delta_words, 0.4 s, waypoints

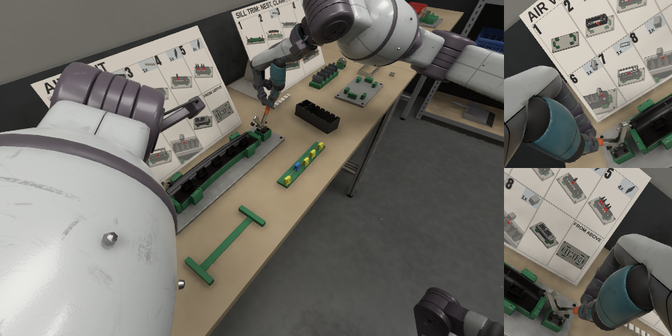R 43 365 612, 0 100 0, -78 0 63, 0, tips 22 50 153, 25 67 155, 8 55 92. L -213 365 297, 0 100 0, 78 0 -63, 0, tips 22 -49 154, 25 -65 155, 8 -54 92. Camera 493, 0 72 70, 100 0 0

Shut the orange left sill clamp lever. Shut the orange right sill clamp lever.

R right 18 down 25 away 24 tipaway 0t500509497i501491498m500499493 L left 20 down 24 near 23 ccw 1 tipleft 1 open 1t501487496i502515495m500500494
